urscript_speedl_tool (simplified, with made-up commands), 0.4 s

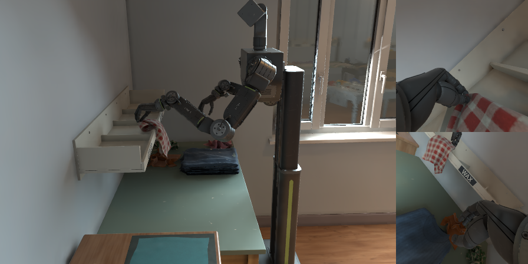R 36 545 2034, -13 99 -5, -95 -14 -29, 30, tips 12 18 104, 18 61 105, 3 61 105, -10 61 102, -23 63 92. L -299 462 1640, -52 85 0, 85 52 1, 0, tips 13 -32 106, 17 -45 106, 3 -42 106, -11 -39 102, -23 -40 92. Base. Camera 867, -1 31 95, 100 2 0

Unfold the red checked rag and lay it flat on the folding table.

right: speedl(in_tool([0.000, 0.000, 0.000, 0.00, 0.00, 0.00]), a=5)
right: rq_move(160)
right: set_thumb([0.000, 0.000, 0.000])
right: set_index([0.000, 0.000, 0.000])
right: set_middle([0.000, 0.000, 0.000])
right: set_ring([0.000, 0.000, 0.000])
right: set_little([0.000, 0.000, 0.000])
left: speedl(in_tool([-0.002, 0.021, -0.098, 0.14, 0.01, -0.01]), a=5)
left: rq_move(255)
left: set_thumb([0.000, 0.000, 0.000])
left: set_index([0.000, 0.000, 0.000])
left: set_middle([0.000, 0.000, 0.000])
left: set_ring([0.000, 0.000, 0.000])
left: set_little([0.000, 0.000, 0.000])
set_base([0.000, 0.000, 0.000])
